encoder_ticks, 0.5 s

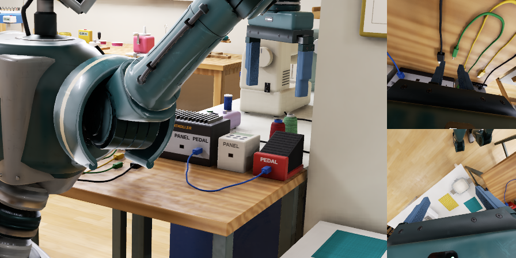R joints -7 132 38 113 -42 94 -138, 323 -262 333, 0 0 -100, 0 100 0, 110. L joints 113 87 -120 125 -111 75 -112, 398 399 72, 31 15 -94, -44 90 -1, 31. Torso joints 380. Base. Camera -414 -1045 501, 57 79 -23, 81 -58 3
1967,3548,2475,3336,1576,3112,477,110,3339,3035,685,3472,783,2906,768,31,380,0,0,2048

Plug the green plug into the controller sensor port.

1967,3548,2475,3336,1575,3112,477,110,3336,3042,685,3472,781,2907,764,31,380,0,0,2048
